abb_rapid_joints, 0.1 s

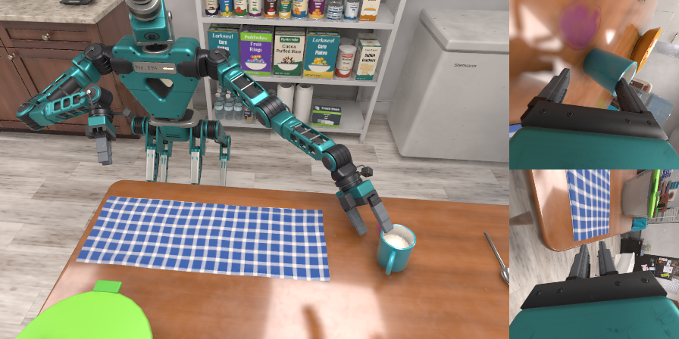R joints 65 36 -64 131 28 -87 154, 476 -58 107, 80 26 -54, 52 14 84, 20. L joints 73 42 -4 20 12 -45 -86, 626 721 64, 60 52 -61, 46 40 79, 85. Torso joints 12. Camera 1163 449 761, -72 -6 -69, -9 100 1
T_ROB_R: MoveAbsJ [64.8,35.6,-64.4,131.3,27.8,-86.7,154.2], vmax, fine, tool0;
T_ROB_R: g_MoveTo 19.9;
T_ROB_L: MoveAbsJ [73.3,42.0,-4.1,20.1,11.8,-44.6,-85.7], vmax, fine, tool0;
T_ROB_L: g_MoveTo 84.9;
Set_torso [11.8];

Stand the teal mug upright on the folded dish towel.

T_ROB_L: MoveAbsJ [72.8,42.1,-3.9,21.0,12.0,-45.6,-85.6], vmax, fine, tool0;
T_ROB_L: g_MoveTo 84.5;
